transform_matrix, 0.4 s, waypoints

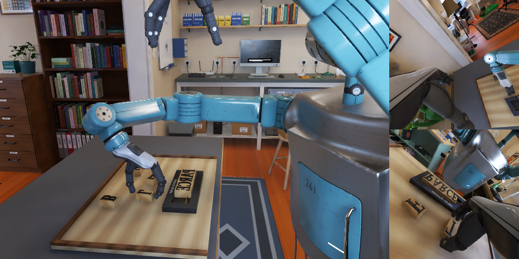R 546 -222 900, 0 0 -100, -85 52 0, 58, tips 15 10 124, 21 83 125, 4 84 125. L 471 -43 1283, 0 0 -100, -100 0 0, 96, tips 15 12 123, 21 -106 124, 4 -106 125. Base. Camera 606 476 1280, -26 -92 -29, -96 28 -1
right matrix: -0.519 -0.855 -0.003 0.546 -0.855 0.519 0.001 -0.222 0.001 0.003 -1.000 0.900; gripper: 0.058; thumb: 0.015 0.010 0.124; index: 0.021 0.083 0.125; middle: 0.004 0.084 0.125
left matrix: 0.000 -1.000 0.000 0.471 -1.000 0.000 0.000 -0.043 0.000 0.000 -1.000 1.283; gripper: 0.096; thumb: 0.015 0.012 0.123; index: 0.021 -0.106 0.124; middle: 0.004 -0.106 0.125
base: 0.000 0.000 0.000

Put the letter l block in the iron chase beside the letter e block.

right matrix: -0.519 -0.855 -0.001 0.546 -0.855 0.519 0.001 -0.222 0.000 0.002 -1.000 0.896; gripper: 0.044; thumb: 0.015 0.019 0.124; index: 0.021 0.074 0.125; middle: 0.005 0.075 0.125
